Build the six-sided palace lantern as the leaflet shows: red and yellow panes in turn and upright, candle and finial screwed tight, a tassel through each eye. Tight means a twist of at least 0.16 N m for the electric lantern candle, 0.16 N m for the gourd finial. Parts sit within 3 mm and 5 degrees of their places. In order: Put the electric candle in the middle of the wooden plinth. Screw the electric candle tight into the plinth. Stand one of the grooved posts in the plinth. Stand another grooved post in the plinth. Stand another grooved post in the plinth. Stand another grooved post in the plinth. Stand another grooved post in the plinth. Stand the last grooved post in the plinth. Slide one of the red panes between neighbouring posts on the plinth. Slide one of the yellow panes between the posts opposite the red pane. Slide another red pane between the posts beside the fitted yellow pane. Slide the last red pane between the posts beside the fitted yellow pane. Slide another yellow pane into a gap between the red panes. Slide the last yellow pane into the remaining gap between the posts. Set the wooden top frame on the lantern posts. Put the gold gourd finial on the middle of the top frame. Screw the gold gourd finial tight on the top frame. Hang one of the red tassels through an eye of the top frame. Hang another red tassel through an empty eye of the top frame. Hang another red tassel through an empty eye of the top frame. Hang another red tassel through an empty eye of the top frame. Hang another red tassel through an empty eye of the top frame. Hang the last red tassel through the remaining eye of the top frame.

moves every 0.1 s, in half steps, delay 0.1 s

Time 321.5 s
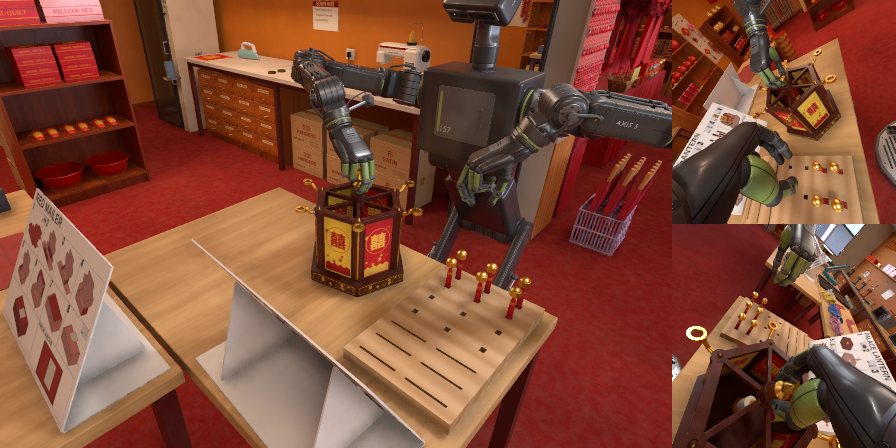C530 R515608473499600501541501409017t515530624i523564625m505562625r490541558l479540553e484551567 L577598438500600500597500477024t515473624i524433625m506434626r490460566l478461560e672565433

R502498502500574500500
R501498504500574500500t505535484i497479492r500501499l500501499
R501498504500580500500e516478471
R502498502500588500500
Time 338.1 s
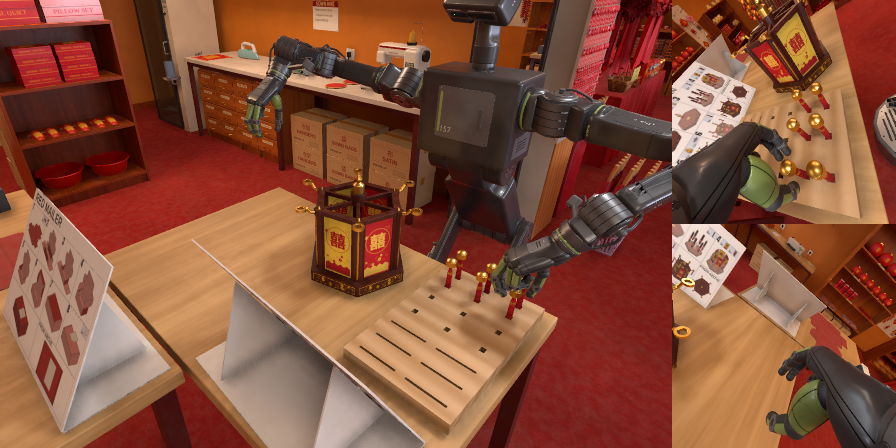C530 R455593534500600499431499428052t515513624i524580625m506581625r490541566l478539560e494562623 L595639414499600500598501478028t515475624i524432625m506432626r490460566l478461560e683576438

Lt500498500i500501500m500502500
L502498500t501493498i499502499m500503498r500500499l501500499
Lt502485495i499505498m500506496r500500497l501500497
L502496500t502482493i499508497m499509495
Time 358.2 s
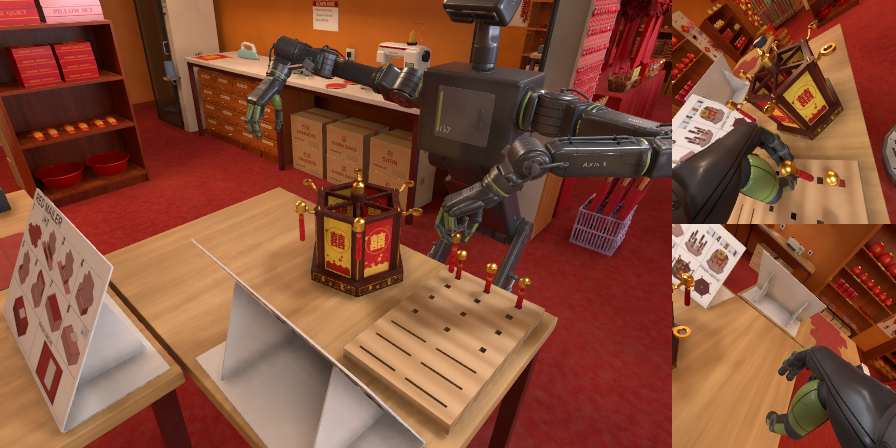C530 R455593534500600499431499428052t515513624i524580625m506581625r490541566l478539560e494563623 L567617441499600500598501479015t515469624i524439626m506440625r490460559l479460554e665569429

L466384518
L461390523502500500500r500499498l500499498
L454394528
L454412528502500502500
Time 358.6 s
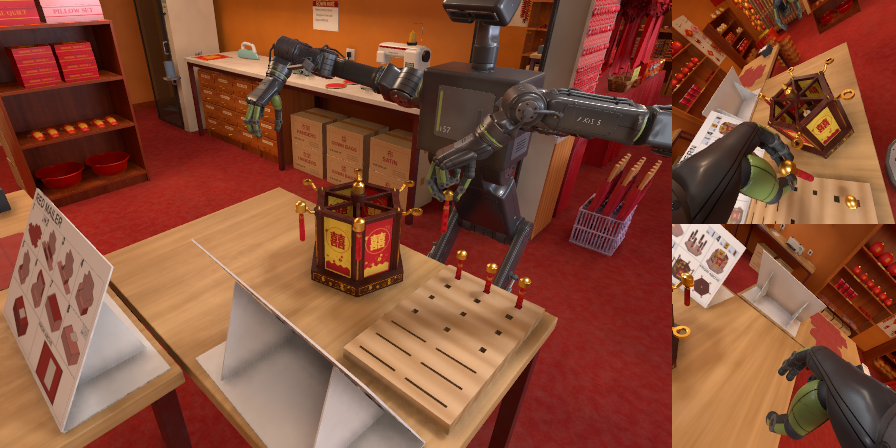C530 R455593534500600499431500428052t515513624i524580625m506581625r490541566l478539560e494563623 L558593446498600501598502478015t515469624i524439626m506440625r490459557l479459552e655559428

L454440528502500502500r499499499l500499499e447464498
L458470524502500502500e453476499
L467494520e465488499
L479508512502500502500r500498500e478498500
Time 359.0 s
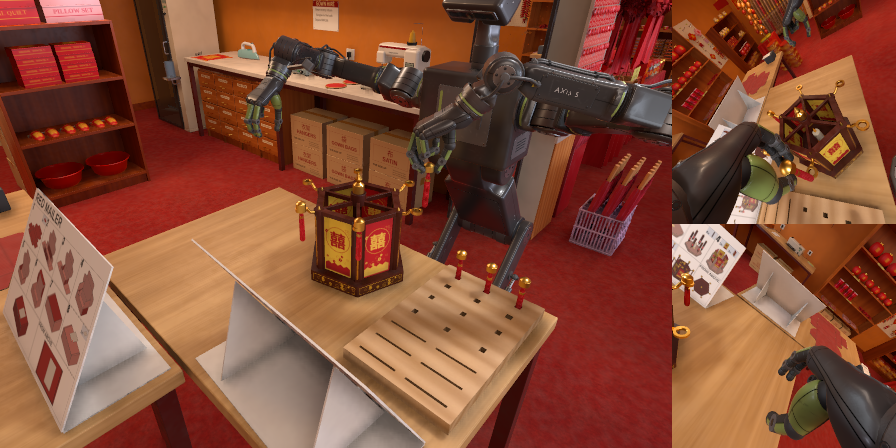C530 R455593534500600499431500428052t515513624i524580625m506581625r490541566l478539560e494563623 L549585451497600502597503478015t515469624i524439626m506440625r490458556l478458551e645554427

L491506506
hold
hold
hold
hold
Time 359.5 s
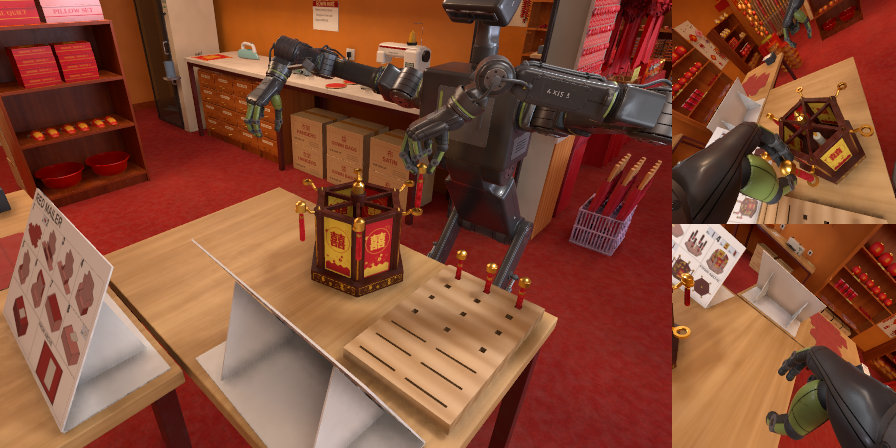C530 R455593534500600499431499428052t515513624i524580625m506581625r490541566l478539560e494563623 L547586452496600503597504478015t515469624i524439626m506440625r490457556l478458551e644554427

L502502498500500498500
L500506498
L500508498498500498500
L502506500
L504506501
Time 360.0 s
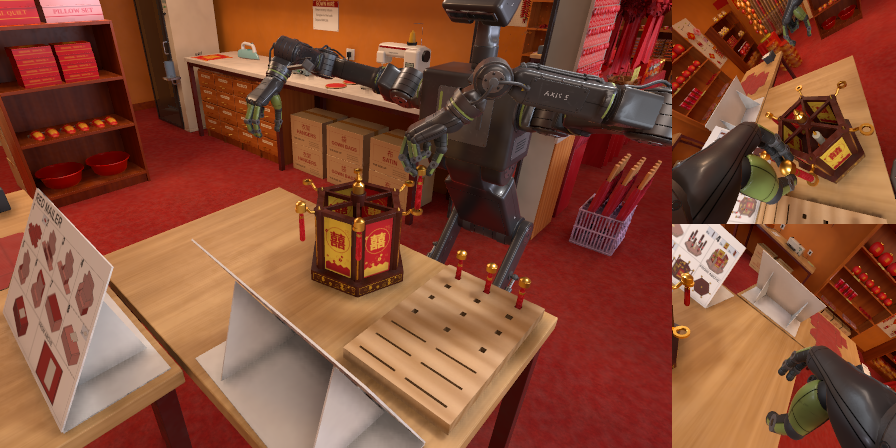C530 R455593534500600499431499428052t515513624i524580625m506581625r490541566l478539560e494563623 L547588451498600502598502478015t515469624i524439626m506440625r490457556l478458551e643554427

L504508501
L504508501
L502506500
L502504500
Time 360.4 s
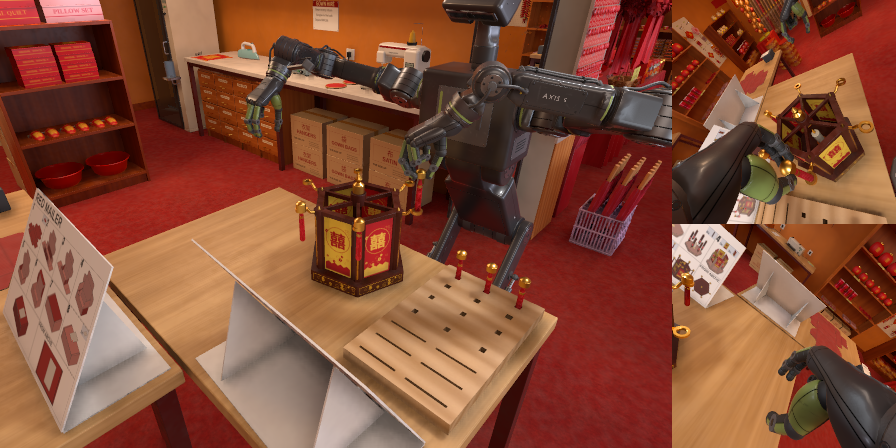C530 R455593534500600499431499428052t515513624i524580625m506581625r490541566l478539560e494563623 L547590452498600502598502478015t515469624i524439626m506440625r490457556l478458551e643555427

hold
L504498501
hold
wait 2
L502524500
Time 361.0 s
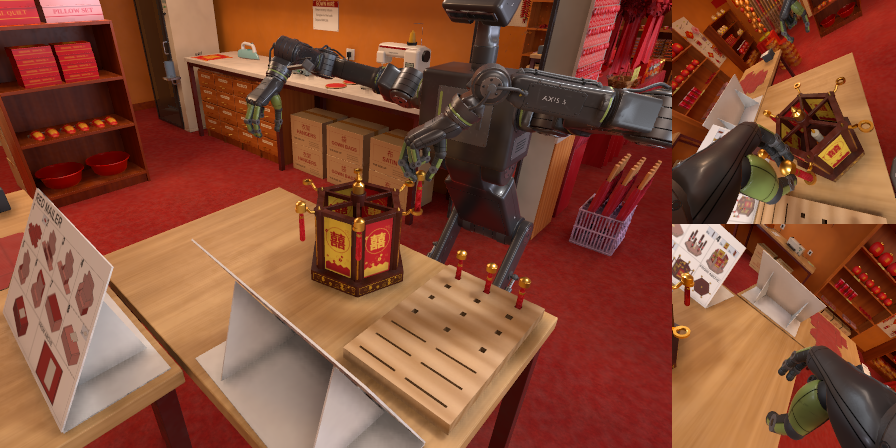C530 R455593534500600499431499428052t515513624i524580625m506581625r490541566l478539560e494563623 L547590452498600502598502478015t515469624i524439626m506440625r490457556l478458551e643555427

L502550500
L504566499502500498500
L504568499e501522496
L504560501
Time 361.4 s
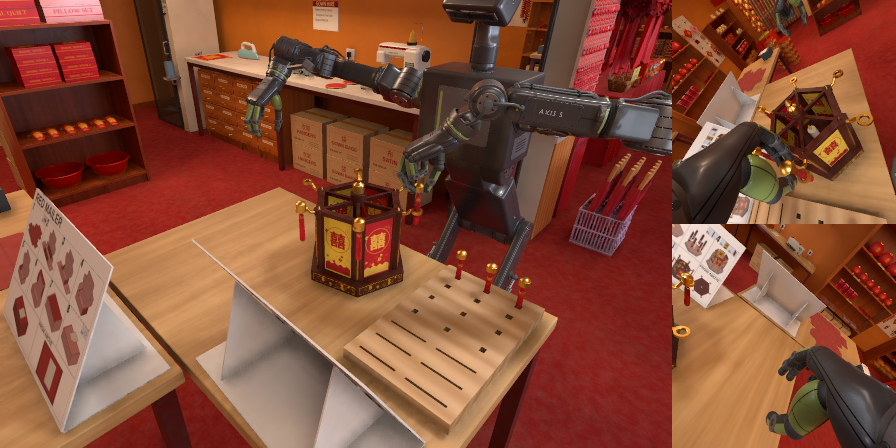C530 R455593534500600499431499428052t515513624i524580625m506581625r490541566l478539560e494563623 L547601451499600503598502478015t515469624i524439626m506440625r490457556l478458551e643560426

L504544501
L504524501
hold
L504504501500500498500
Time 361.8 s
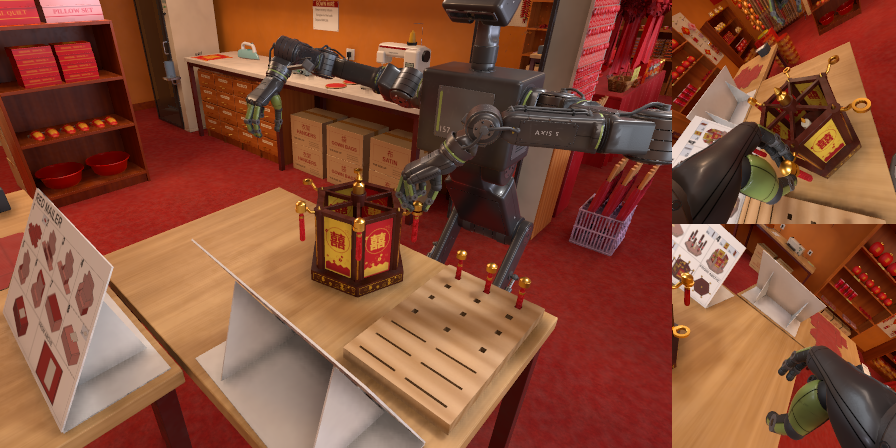C530 R455593534500600499431499428052t515513624i524580625m506581625r490541566l478539560e494563623 L547608451499600503598502478014t515469624i524439625m506441625r490457556l478458551e644562426

hold
Lt502484495i498509497m500506498
Lt501495499i499503499m500502500
L504506499t500501500i500499500m500499500
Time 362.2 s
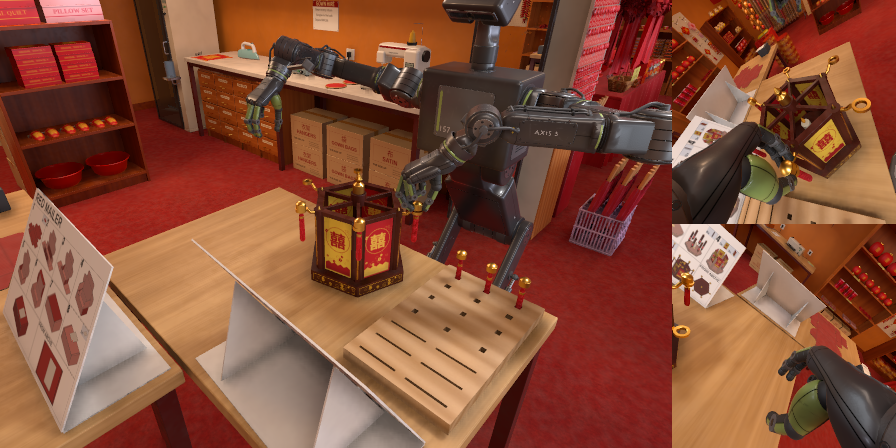C530 R455593534500600499431499428052t515513624i524580625m506581625r490541566l478539560e494563623 L547609451499600503598502478015t515470624i524439625m507441624r490457556l478458551e643562426

L504504499t500503500i500497500m500496500
L504498499t499504500i500495500m500494501
L506478499t500510500i500488500m500485502r500502503l500501503
L511456498t500507500i500490500m500484502r500501503
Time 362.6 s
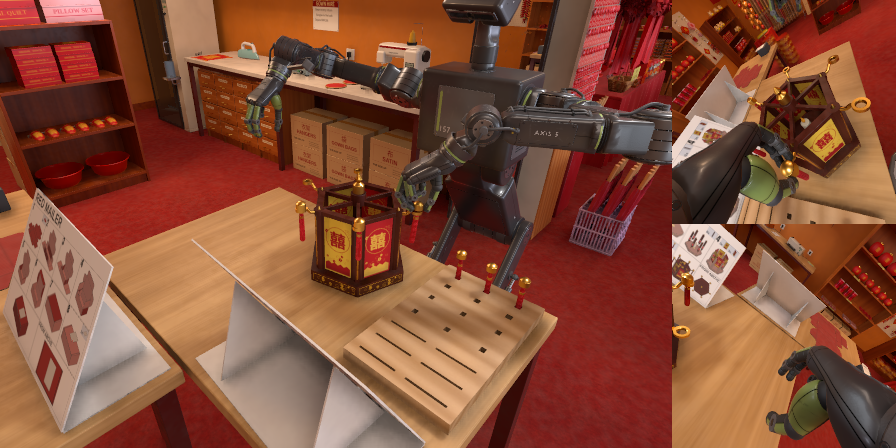C530 R455593534500600499431499428052t515513624i524580625m506581625r490541566l478539560e494563623 L547609451499600503598501478021t515473625i523436625m506439624r490457556l478458551e643562426

L525450499i500494500m500492500r500502506l501502506
L539460498498500500500t500500499m500499500r500501503l500501503
L545478497t500499500m500502500
L544494496r500500502l500500502
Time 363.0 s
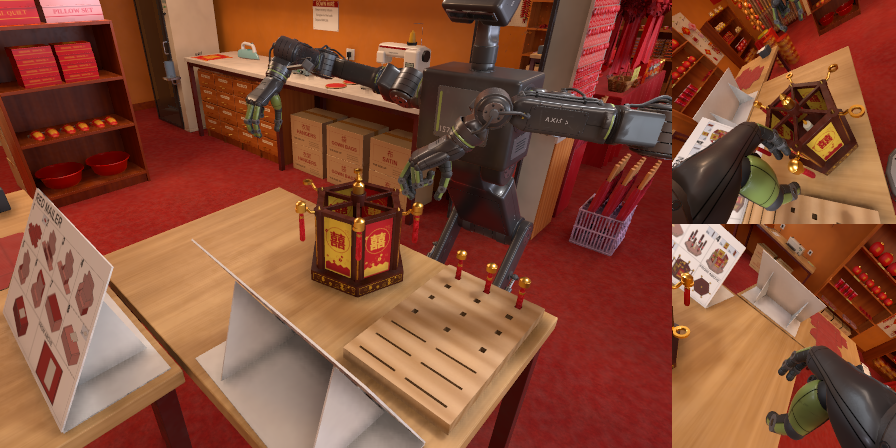C530 R455593534500600499431499428052t515513624i524580625m506581625r490541566l478539560e494563623 L553600451499600502598501478038t515480624i524427626m506426625r490459562l478461556e650560427

L554512494498500500500
L569532493r500500502
L576556495498500500500r500500502l501500502
L575576494r500500502e575532523
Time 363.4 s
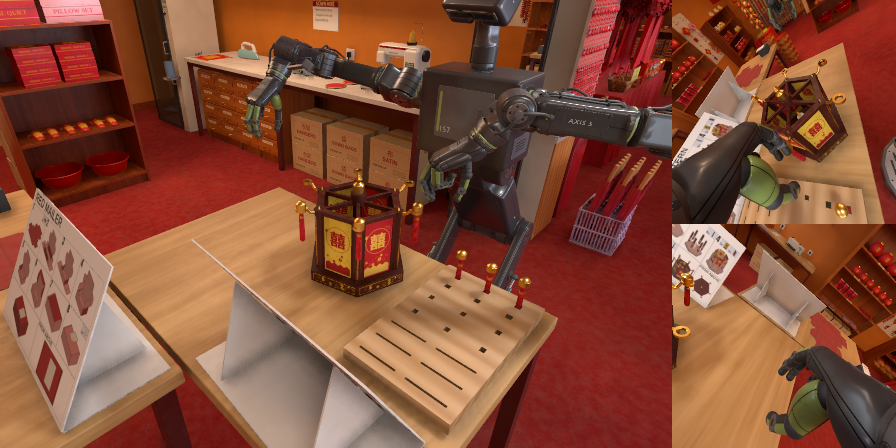C530 R455593534500600499431500428052t515513624i524580625m506581625r490541566l478539560e494563623 L565604449499600501598501479037t515479625i524427626m506427626r490459564l478461558e664565429

L558578497
L537574499r500501501
L520570500
L510566500
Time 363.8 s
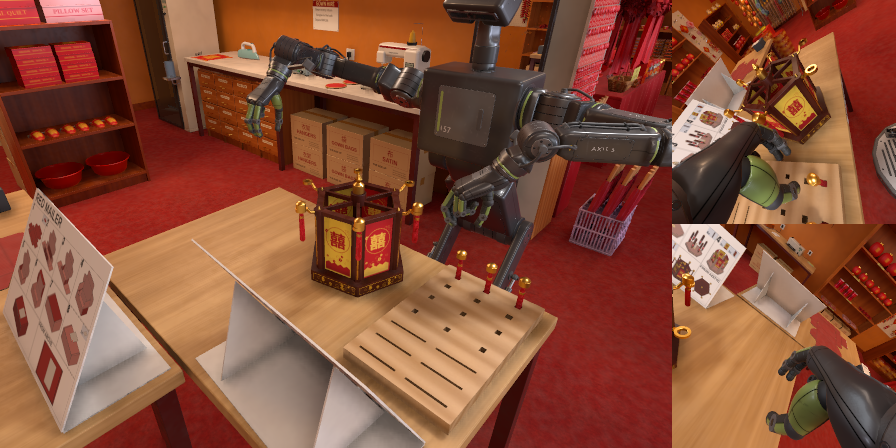C530 R455593534500600499431499428052t515513624i524580625m506581625r490541566l478539560e494563623 L575621449500600501598501479037t515479625i524427626m506427626r490460566l479461559e673571432

L504566501
L502562502
L502552502
L502540502
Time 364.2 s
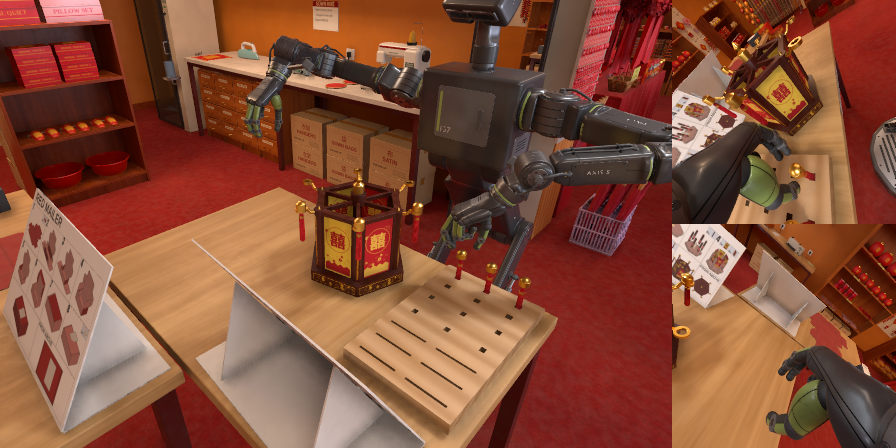C530 R455593534500600499431500428052t515513624i524580625m506581625r490541566l478539560e494563623 L576635449500600501598500479037t515479625i524427626m506427626r490460566l479461559e672575432

L502522502
hold
hold
hold
Lt500487500i500512500m500512500
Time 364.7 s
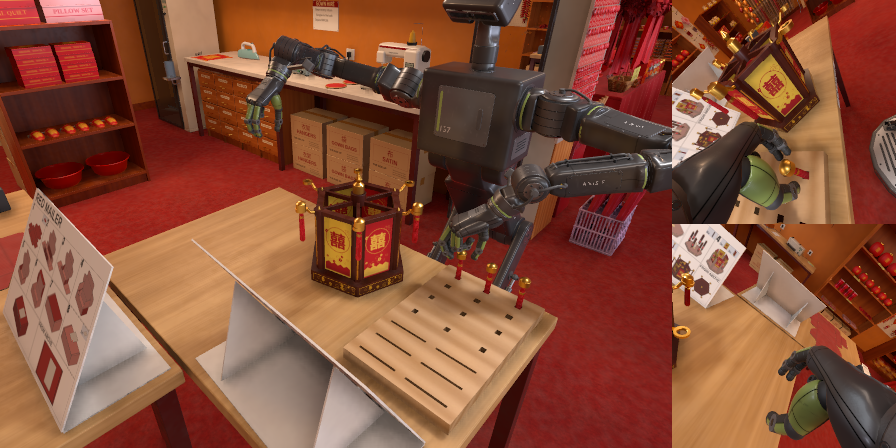C530 R455593534500600499431499428052t515513624i524580625m506581625r490541566l478539560e494563623 L576640449500600500598500479037t515479625i524427626m506427626r490460566l479461559e671576432

L502498500500502502500
Lt500488500i500513500m500513500
Lt500495498i500503499m500503499
L502500500t501488496i499505498m500504497r500499498l500500498
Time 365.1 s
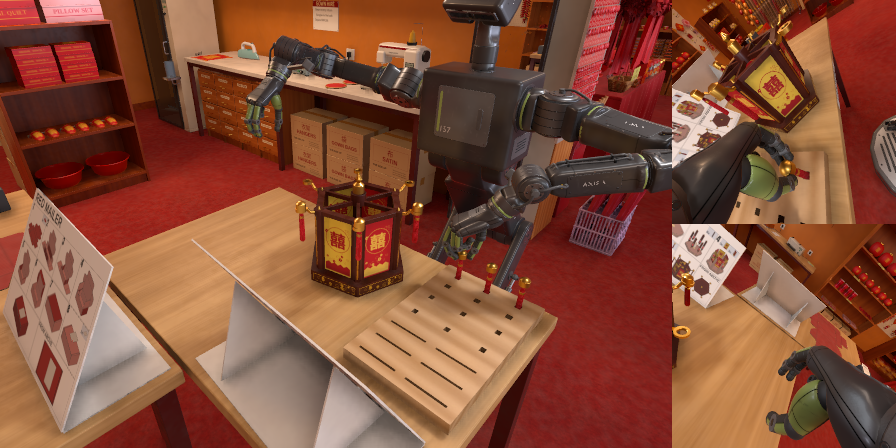C530 R455593534500600499431499428052t515513624i524580625m506581625r490541566l478539560e494563623 L576640449499600500598501478017t515470625i524438626m507438626r490460566l479461559e672576432

L502500500t502479492i498507496m499507495r500500497
L502496500i498509497m499508496r500500497l501500497
L502488500i498510496m499510496r500500497
L502466500i499511497r500500497l501499498
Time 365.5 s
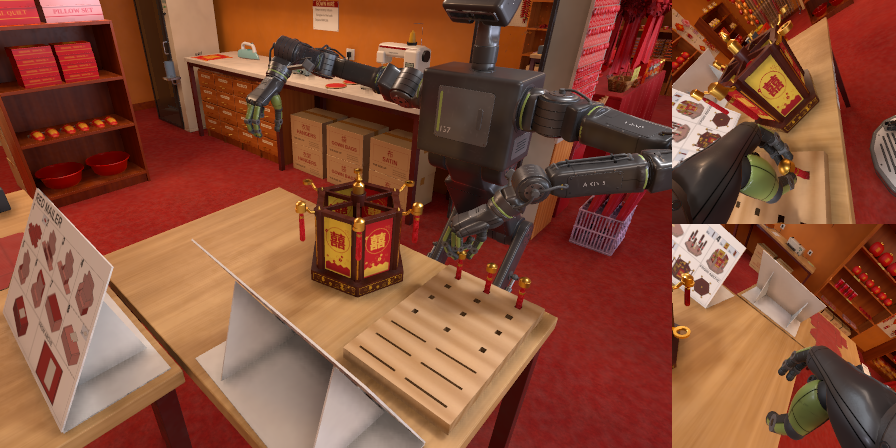C530 R455593534500600499431500428052t515513624i524580625m506581625r490541566l478539560e494563623 L576639449499600500598501478015t515467624i523437625m506437625r490460563l479461556e672576432

Re500500500 L502442500r500500497l500500498e505478503
L502422500r500500497l500500498
L500410502
L489406512r500499497l500499498
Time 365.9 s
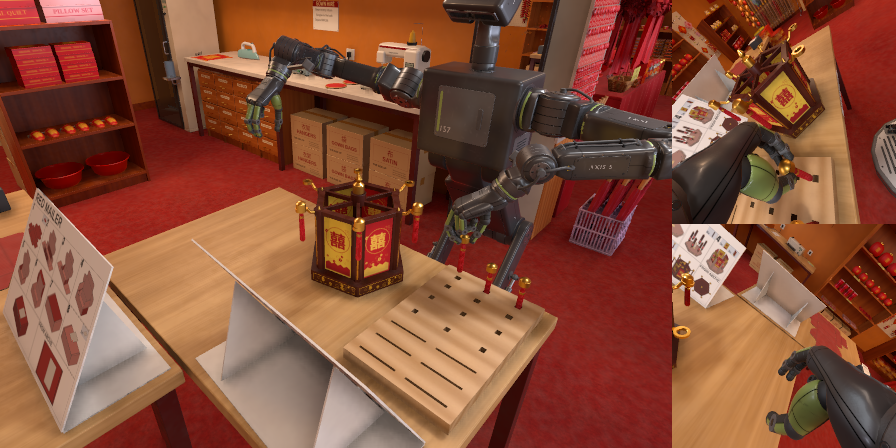C530 R455593534500600499431499428052t515513624i524580625m506581625r490541566l478539560e494563623 L576624449499600500597501478014t515467624i524438625m506438625r490460559l479460554e673571433

L477408526
L459412543
L446414555500498500500m500509497r499499499l500499498e427446479
L441414562
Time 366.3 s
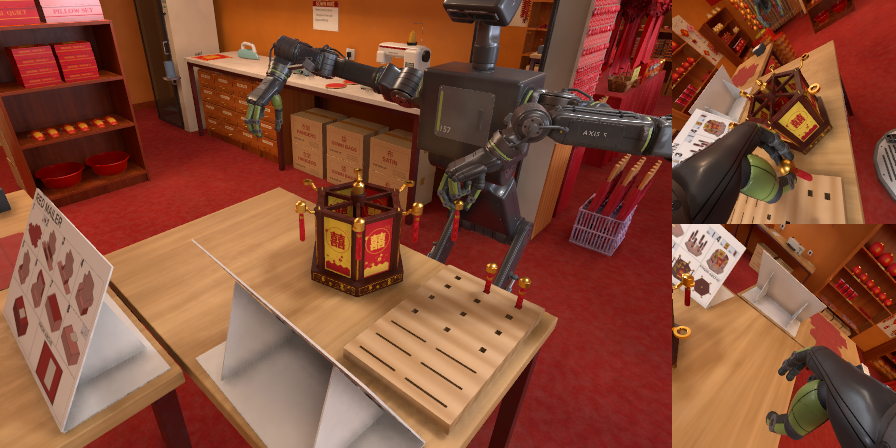C530 R455593534500600499431500428052t515513624i524580625m506581625r490541566l478539560e494563623 L567604457499600501598501478014t515467624i524438625m506438625r490459557l479459552e663563429

L442416564
L437422569m500509496r500499499
L435434573
L428454577502500502500e395444514
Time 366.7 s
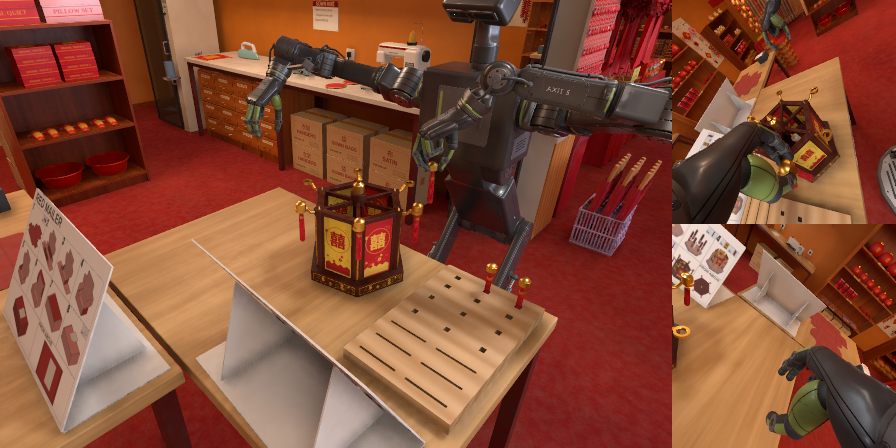C530 R455593534500600499431500428052t515513624i524580625m506581625r490541566l478539560e494563623 L554588472499600500598501478014t515467624i524438625m506438625r490458556l478459551e642550428

L422470582e394450522
L422486584502502502500e390458529
L422494586502502502500e391466535
L422498586e393472544
